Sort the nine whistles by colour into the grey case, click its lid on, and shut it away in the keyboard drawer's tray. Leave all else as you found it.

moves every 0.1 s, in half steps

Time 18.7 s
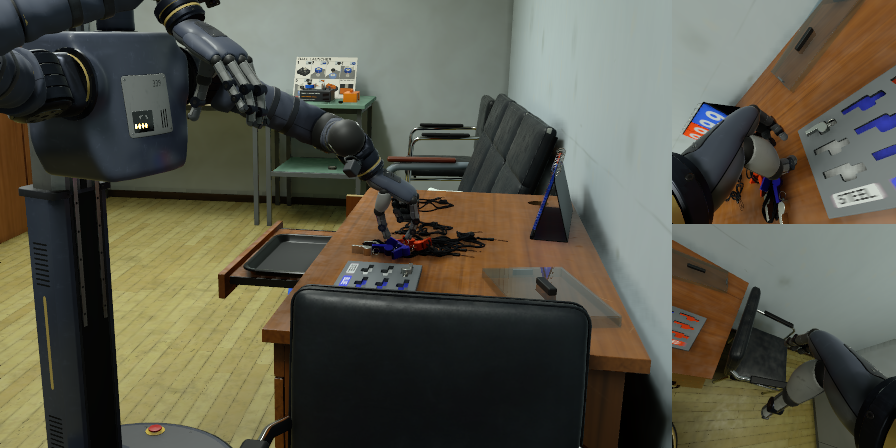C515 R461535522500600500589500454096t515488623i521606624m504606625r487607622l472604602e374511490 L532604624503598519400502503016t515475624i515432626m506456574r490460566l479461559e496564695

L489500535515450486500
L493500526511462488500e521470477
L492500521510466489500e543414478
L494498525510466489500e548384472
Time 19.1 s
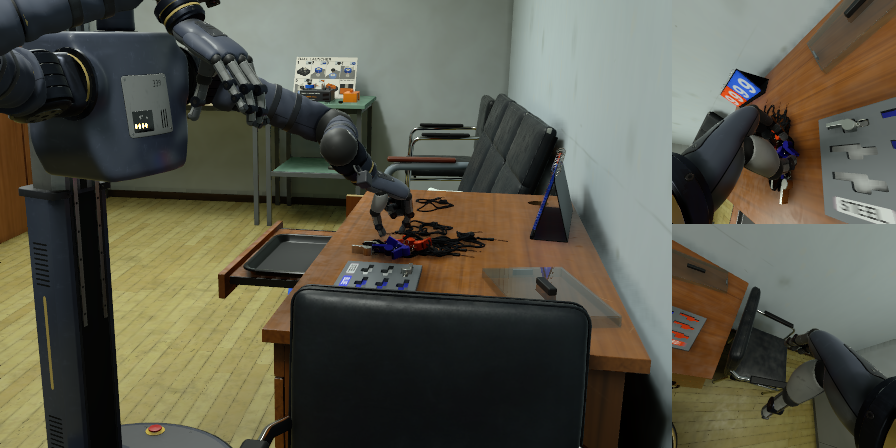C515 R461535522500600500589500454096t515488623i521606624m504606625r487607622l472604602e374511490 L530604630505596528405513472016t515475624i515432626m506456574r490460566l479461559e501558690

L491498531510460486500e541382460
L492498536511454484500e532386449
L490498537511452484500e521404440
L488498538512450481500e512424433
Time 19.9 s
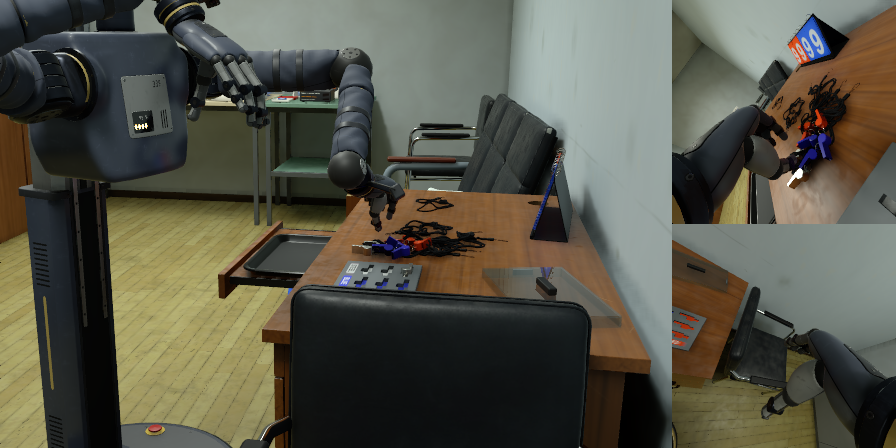C515 R461535522500600500589500454096t515488623i521606624m504606625r487607622l472604602e374511490 L526603645507589546446541427016t515475624i515432626m506456574r490460566l479461559e508525669

Le500498493
hold
hold
hold
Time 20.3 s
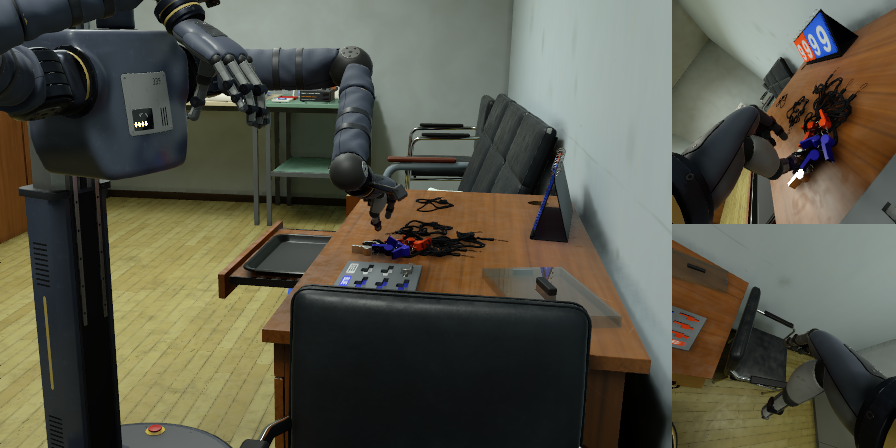C515 R461535522500600500589500454096t515488623i521606624m504606625r487607622l472604602e374511490 L526603646506588546448543426016t515475624i515432626m506456574r490460566l479461559e508525668

hold
L503516498t500502500i500498500
L507532496
L511550495
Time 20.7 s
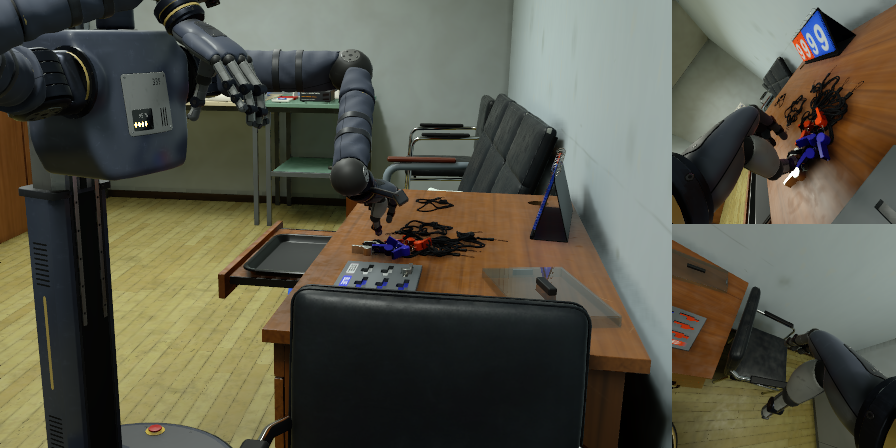C515 R461535522500600500589500454096t515488623i521606624m504606625r487607622l472604602e374511490 L527606645506588546448543426018t515476624i515431626m506456574r490460566l479461559e508528667

L514558496499500498500
L510552501
L504536507e499516491
L501522509e500506496
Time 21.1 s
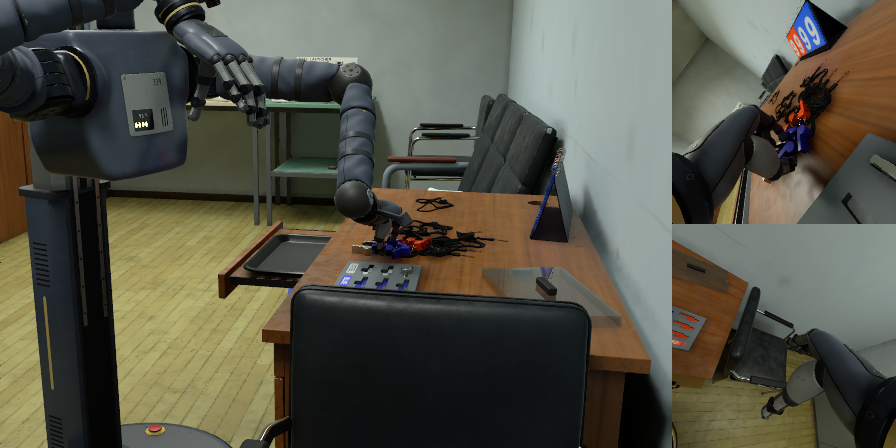C515 R461535522500600500589500454096t515488623i521606624m504606625r487607622l472604602e374511490 L529617645507588546448543426019t515477624i515430626m506456574r490460566l479461559e508534664

L501512506e500506500
L500506504
hold
hold
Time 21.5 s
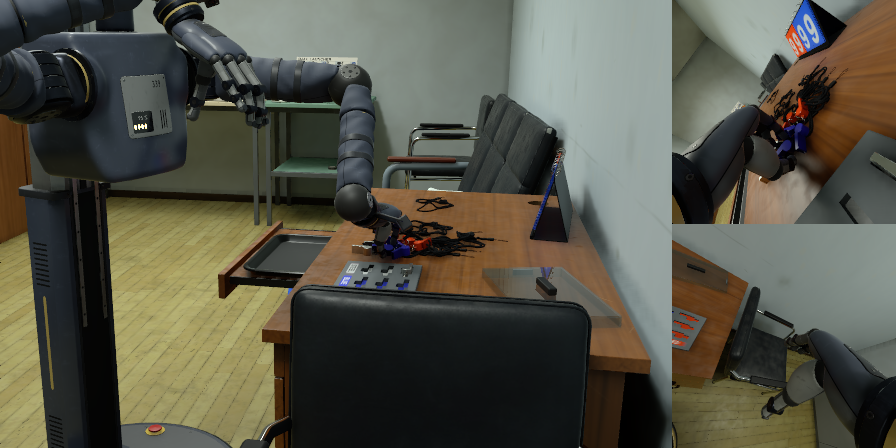C515 R461535522500600500589500454096t515488623i521606624m504606625r487607622l472604602e374511490 L529618646507589546448543426017t515475624i515430626m506456574r490460566l479461559e508534664

Lt501502501
Lt501498501i500505500
Lt501497501i500506500
Lt501496501i500506500
Lt500496500i500506500
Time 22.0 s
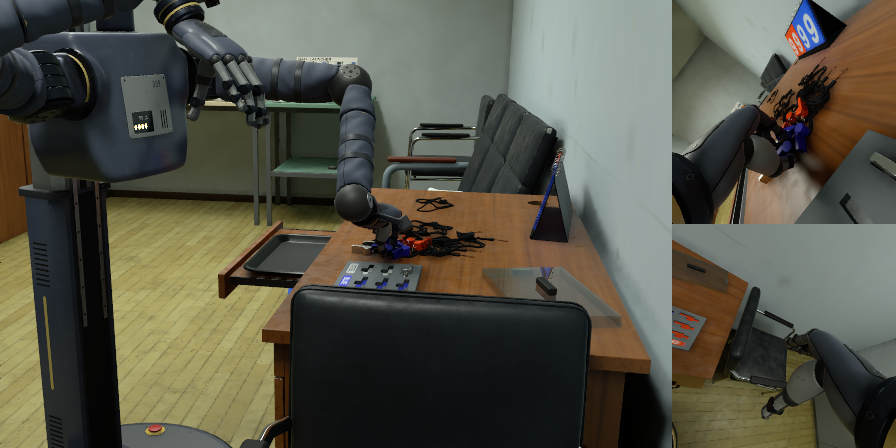C515 R461535522500600500589500454096t515488623i521606624m504606625r487607622l472604602e374511490 L529618646507589546448542426010t515471625i515435626m506456574r490460566l479461559e508535664

Lt500496500i500506500
Lt500495500i500502500
L500502500t501497499i501505498
Lt501493498i502510497m500500497r500500497l500500498
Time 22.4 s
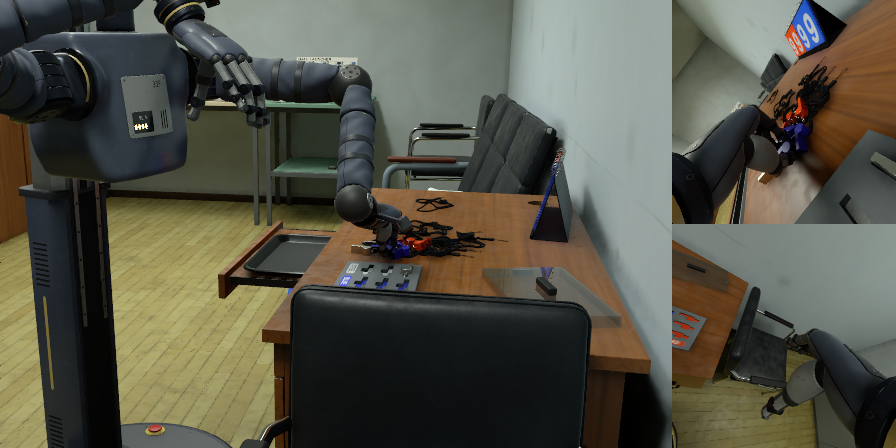C515 R461535522500600500589500454096t515488623i521606624m504606625r487607622l472604602e374511490 L529619646507589546448543426007t515468625i515437626m506456574r490460566l479461559e508535664

L500498500t501494498l501500497
L498486501i501508498m500500497r500500497
L498472501t500495499i500506499m500500497r500500497l501500497
L490454499i500505499m500500497
